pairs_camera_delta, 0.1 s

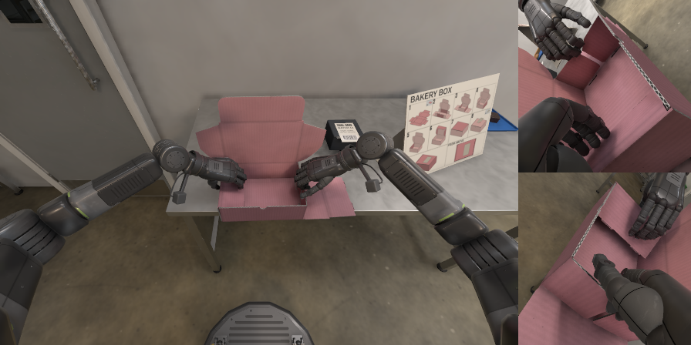R 175 51 663, -2 56 83, -100 -4 1, 0, tips 64 95 80, 23 70 100, 5 73 105, -13 68 101, -31 61 87. L -98 44 673, 6 41 91, -100 9 2, 55, tips 15 -11 124, 21 -83 126, 4 -80 125, -12 -77 122, -27 -78 109. Base. Head 0 48. Camera 1397, 0 -65 -76

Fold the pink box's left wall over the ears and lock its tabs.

R: position x=+2 y=+8 z=+6 rotation rx=-0.9 ry=+1.1 rz=-1.0 thumb thumb_x=+0 thumb_y=+0 thumb_z=+0 index index_x=+1 index_y=+1 index_z=+1 middle middle_x=+0 middle_y=+0 middle_z=+0 ring ring_x=+0 ring_y=+0 ring_z=+1 little little_x=+0 little_y=+0 little_z=-1 | L: position x=-3 y=+1 z=+7 rotation rx=+1.0 ry=-1.8 rz=+2.1 grip=-12 thumb thumb_x=+0 thumb_y=-9 thumb_z=+0 index index_x=+0 index_y=+5 index_z=+0 middle middle_x=+0 middle_y=+1 middle_z=+0 ring ring_x=+0 ring_y=+0 ring_z=+0 little little_x=+0 little_y=+0 little_z=+0 | base forward=+0 left=+0 turn_left=+0.0 | head pan=-0.1 tilt=-0.1
